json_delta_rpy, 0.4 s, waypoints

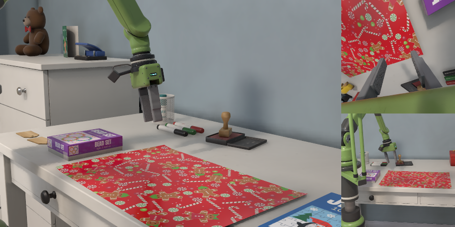R 419 144 92, 18 -11 -98, -47 86 -18, 57. Camera 549 -886 306, -8 98 -19, 100 8 0

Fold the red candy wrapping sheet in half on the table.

{"arm": {"position": {"x": -80.4, "y": -41.0, "z": -53.1}, "rotation": {"roll": 8.1, "pitch": 9.2, "yaw": 14.4}}}
